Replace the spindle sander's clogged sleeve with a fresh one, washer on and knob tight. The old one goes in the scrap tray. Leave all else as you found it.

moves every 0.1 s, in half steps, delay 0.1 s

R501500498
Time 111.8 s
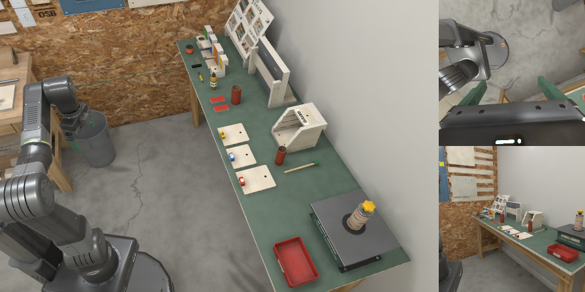C552 R384719428500600500513500599110e393661335

R501494498
R502480499e500482500
R502464499e500464500
R501454498e500456500
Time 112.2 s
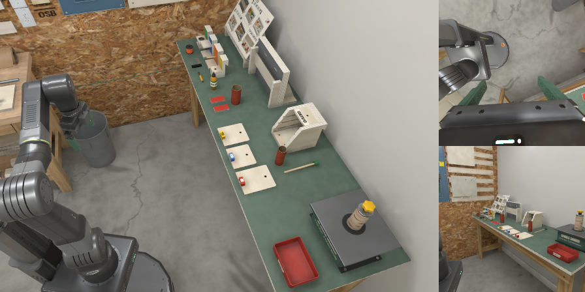C552 R384716428500600500513500599110e393660335

R501450498e500458500
R501452498e500458500
R502456499e500458500
R502462499e500458500
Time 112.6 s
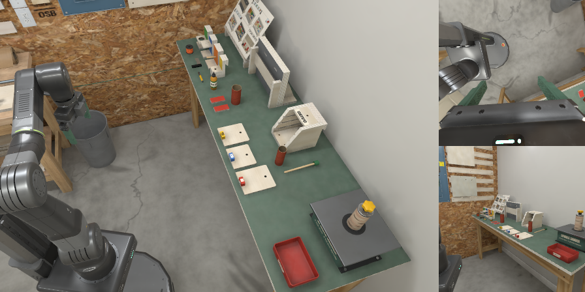C552 R384706427500600500513500599110e393650335

R501472498e500458500
hold
hold
hold
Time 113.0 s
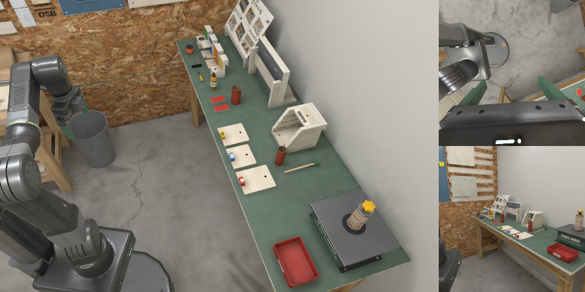C552 R384701427500600500513500599110e393642335

hold
hold
B501501500
B504504500
B510511500
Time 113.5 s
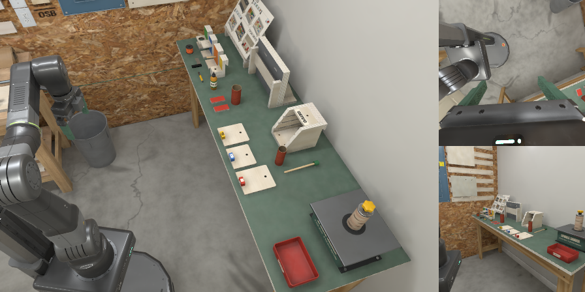C552 R384701428500600500513500599110e394643336

B517518500
B523526500
R505500503 B529532500
B534537500
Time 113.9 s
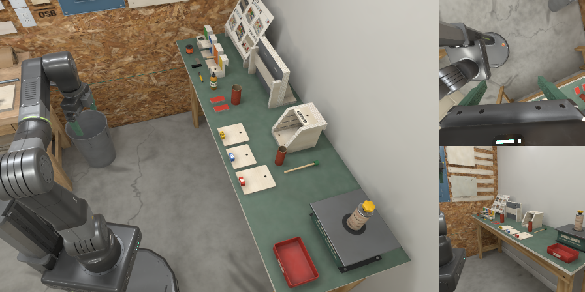C552 R394701435500600500513500599110e404643345

B539542500
B542546500
B544548500
B545549500
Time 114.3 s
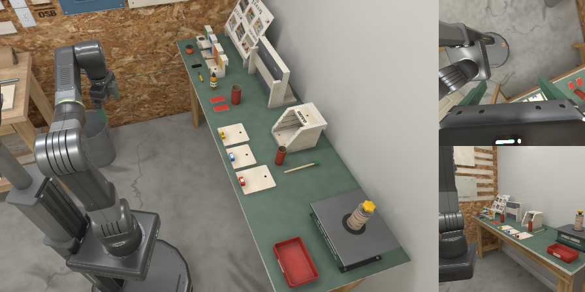C552 R410701449500600500513500599110e419643357

B546550500
B546550500
B544548500
B541545500
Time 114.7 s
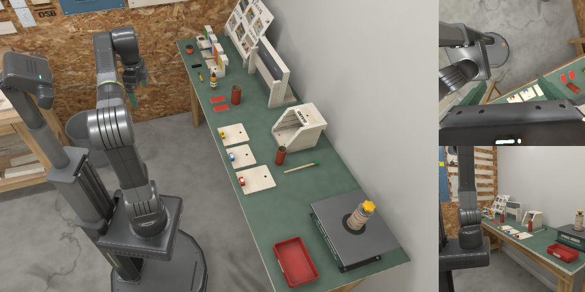C552 R433701469500600500513500599110e442643377

B537541500
B533536500
B528530500
B522524500
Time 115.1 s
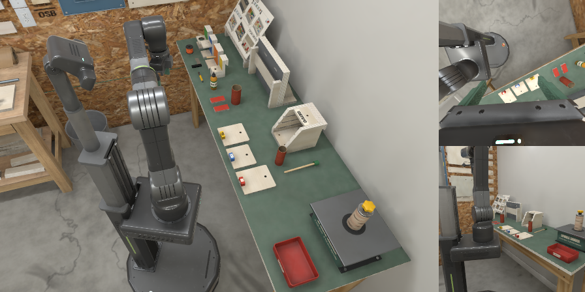C552 R452701485500600500513500599110e460643392

B516517500
B509510500
hold
hold
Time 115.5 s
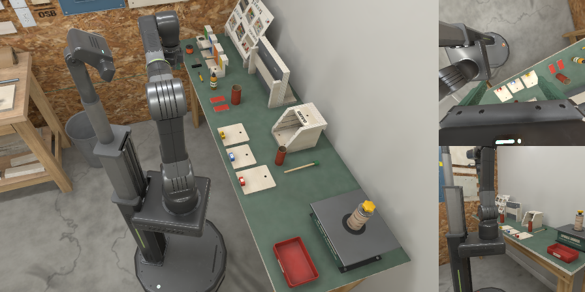C552 R461701492500600500513500599110e469643399

hold
hold
hold
hold
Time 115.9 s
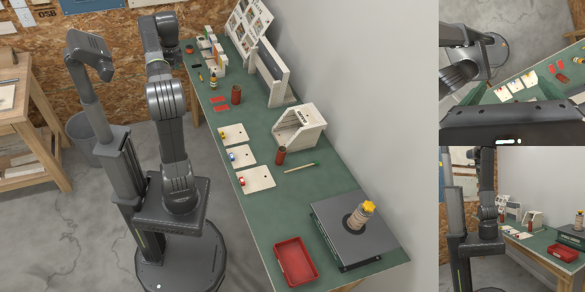C552 R460701492500600500513500599110e469643399

hold
R521504487500508500460
R544508474500518500460
R565512459500528500460
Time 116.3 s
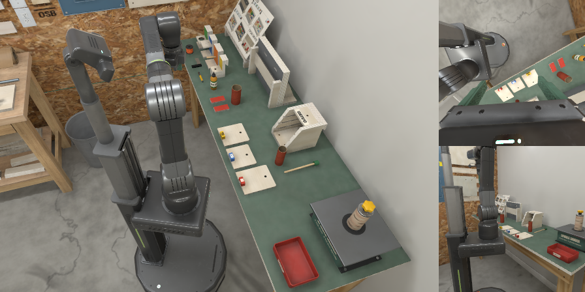C552 R464702489500600500519500598110e469643397

R579516451500534500500
R589518448500536500462
R591518447500536500500
R589520448499538498500
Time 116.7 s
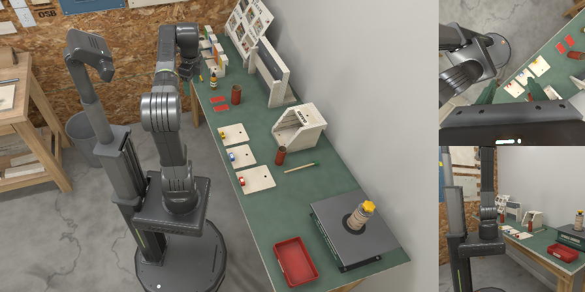C552 R480706480499600500541500591066e467644389

R589520448499538498500
R591518447499538498500
R591518447499538498500
R591520447499538498500
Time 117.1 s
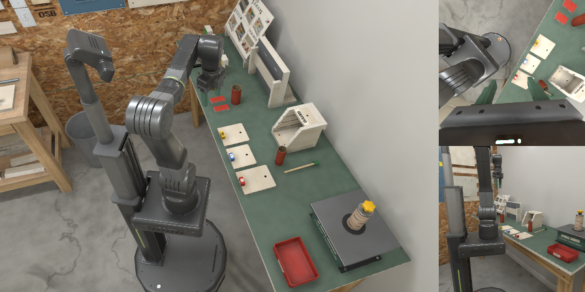C552 R499710469499600500565501576066e460645385

R591520447499538498500
R591518447499538498500
R591518447499538498500
R591518447498538499500
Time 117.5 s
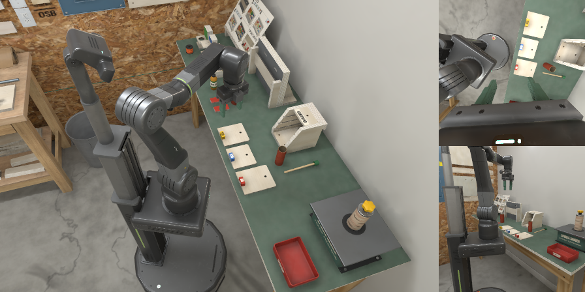C552 R518714457499600501584500554066e454645391

R591520449498536499500
R591520449497536497500
R591520447499538496500
R591518447499538498500
